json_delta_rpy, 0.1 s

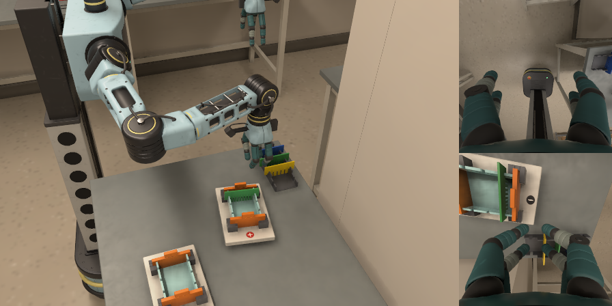R 436 -416 118, -1 0 -100, -10 100 0, 18, tips 19 -17 131, 19 17 131, -19 18 131, -19 -18 131. L 538 38 272, 0 0 -100, 0 -100 0, 112, tips 19 66 131, 19 -66 131, -19 -66 131, -19 66 131. Base. Camera 164 -1292 921, 17 74 -65, 98 -22 0

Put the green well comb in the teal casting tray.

{"right": {"position": {"x": 14.4, "y": 13.1, "z": -3.0}, "grip": 0.15}}
